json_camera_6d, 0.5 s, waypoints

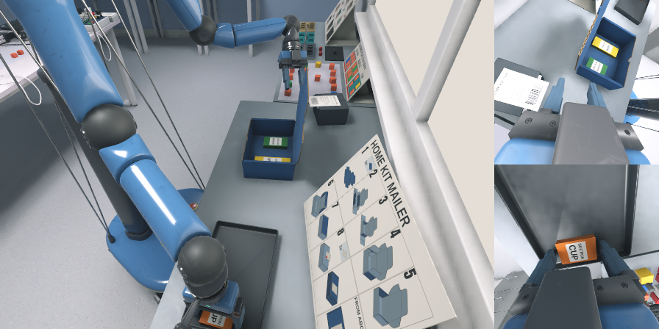R -63 317 623, 4 74 67, 96 16 -23, 85. L 173 -285 1073, 7 100 -5, -99 6 -14, 45. Base. Camera 675, -4 -74 -67
{"right": {"position": [-0.063, 0.317, 0.623], "rotation": [0.277, -0.657, 0.701, 0.960, 0.157, -0.232], "gripper": 0.085}, "left": {"position": [0.173, -0.285, 1.073], "rotation": [0.135, -0.055, -0.989, -0.988, 0.062, -0.138], "gripper": 0.045}, "base": [0.000, 0.000, 0.000]}

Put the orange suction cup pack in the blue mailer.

{"right": {"position": [-0.063, 0.322, 0.628], "rotation": [0.277, -0.657, 0.701, 0.960, 0.157, -0.232], "gripper": 0.058}, "left": {"position": [0.173, -0.286, 1.073], "rotation": [0.133, -0.054, -0.990, -0.989, 0.063, -0.137], "gripper": 0.045}, "base": [0.000, 0.000, 0.000]}
